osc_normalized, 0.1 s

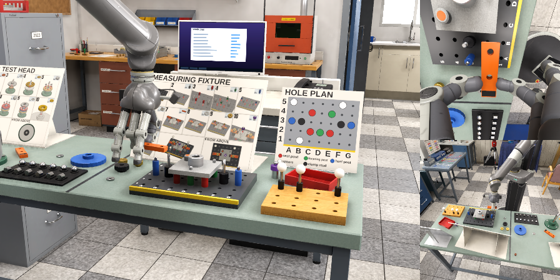R 568 121 94, -2 -1 -100, -84 -54 2, 20, tips 0 -24 157, 30 97 175, 0 19 159, -30 96 176. Base. Camera -62 -912 440, 62 74 -26, 77 -64 1

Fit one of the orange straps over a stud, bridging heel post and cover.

[0.128, -0.127, -0.002, 0.000, 0.000, 0.000, 0.93, 0.000, 0.000, 0.000, 0.000, 0.000, 0.000, 0.000, 0.000, 0.000, 0.000, 0.000, 0.000, 0.000, 0.000, 0.000]
